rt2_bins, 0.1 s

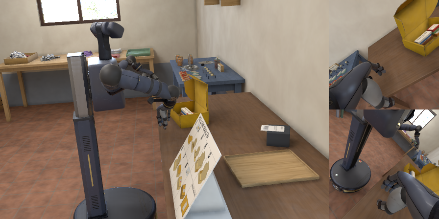R 284 -352 917, 0 3 -100, -16 99 3, 31, tips 15 23 124, 21 69 126, 4 69 125, -12 70 121, -28 73 109. L 358 408 945, 8 -10 -99, -99 14 -9, 73, tips 15 -4 125, 23 -92 125, 6 -93 125, -10 -40 66, -22 -39 60. Base. Camera -21 -1927 1517, 19 93 -31, 97 -22 -6

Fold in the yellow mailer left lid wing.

0 134 131 130 132 128 126 194 128 129 128 128 127 128 128 127 128 128 127 128 128 127 128 136 125 132 120 123 136 119 128 124 128 128 131 128 128 131 128 128 128 128 128 128 128 128 128 128
